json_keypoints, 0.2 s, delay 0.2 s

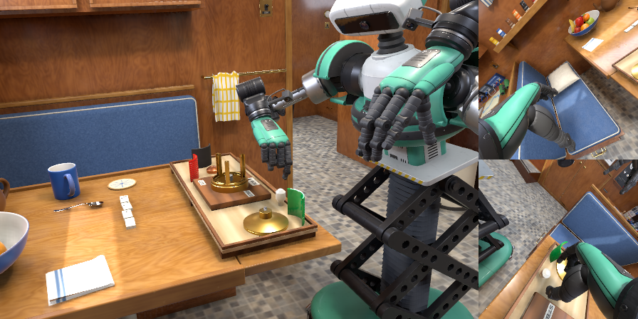R 406 -16 121, 0 -1 -100, -9 100 -1, 36, tips 15 11 124, 16 80 125, 6 44 75, -10 40 67, -21 39 59. L 410 400 301, 0 0 -100, -100 0 0, 96, tips 15 12 123, 21 -106 124, 4 -106 125, -13 -107 122, -28 -104 102. Base. Camera 807 832 471, -31 -89 -32, -94 35 -5
{"right": {"points": [406.9, -15.3, 241.2, 409.1, -43.9, 121.4, 403.8, 12.1, 121.1], "thumb": [15.2, 10.6, 124.3], "index": [15.6, 79.6, 125.4], "middle": [5.9, 43.9, 74.7], "ring": [-10.1, 39.9, 66.9], "little": [-21.1, 38.8, 59.4]}, "left": {"points": [410.3, 399.9, 420.8, 352.2, 399.9, 300.8, 468.2, 399.9, 300.8], "thumb": [15.1, 12.0, 123.1], "index": [21.1, -105.7, 124.2], "middle": [4.0, -106.2, 125.3], "ring": [-12.5, -106.9, 121.5], "little": [-28.1, -104.4, 102.2]}, "base": [0.0, 0.0, 0.000]}

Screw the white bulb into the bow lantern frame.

{"right": {"points": [402.8, -6.3, 219.6, 407.9, -31.0, 99.5, 397.2, 18.8, 99.6], "thumb": [15.2, 16.7, 124.4], "index": [15.6, 76.1, 125.2], "middle": [5.9, 43.9, 73.7], "ring": [-10.1, 39.9, 65.9], "little": [-21.6, 38.5, 59.9]}, "left": {"points": [410.0, 399.8, 420.8, 352.0, 399.8, 300.8, 468.0, 399.9, 300.8]}}
